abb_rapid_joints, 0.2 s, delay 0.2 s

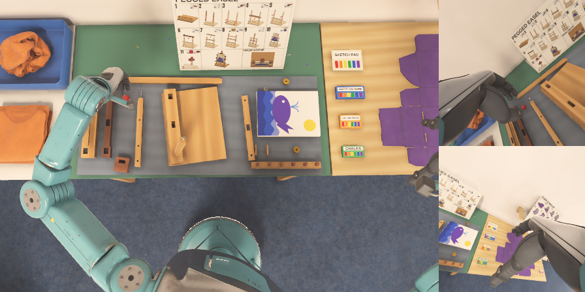R joints 122 22 -52 65 64 -115 34, 532 -197 597, 0 0 -100, 100 0 0, 96, tips 15 -12 123, 21 106 124, 4 106 125. L joints 67 73 -35 95 65 -93 35, 487 497 315, -11 -6 -99, -91 -39 13, 30, tips 15 -25 124, 24 -69 126, 6 -69 125. Torso joints 330. Base. Camera 306 129 1154, 16 6 -98, 37 -93 0
T_ROB_R: MoveAbsJ [122.0,22.2,-51.7,65.5,64.4,-115.4,33.9], vmax, fine, tool0;
T_ROB_R: g_MoveTo 96.0;
T_ROB_R: Set_thumb [15.0,-11.9,123.1];
T_ROB_R: Set_index [21.2,105.6,124.3];
T_ROB_R: Set_middle [4.0,106.2,125.3];
T_ROB_L: MoveAbsJ [66.6,73.0,-34.8,95.0,65.1,-93.0,35.1], vmax, fine, tool0;
T_ROB_L: g_MoveTo 29.9;
T_ROB_L: Set_thumb [15.1,-24.5,124.3];
T_ROB_L: Set_index [24.0,-69.4,125.5];
T_ROB_L: Set_middle [6.4,-69.5,125.2];
Set_torso [329.5];
Set_base [0.0,0.0,0.0];

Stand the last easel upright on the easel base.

T_ROB_L: MoveAbsJ [59.2,73.6,-37.6,99.0,56.8,-92.3,55.8], vmax, fine, tool0;
T_ROB_L: Set_thumb [15.5,-24.9,124.2];
T_ROB_L: Set_index [23.9,-69.5,125.5];
T_ROB_L: Set_middle [6.3,-69.5,125.2];
Set_base [-0.3,0.0,0.0];
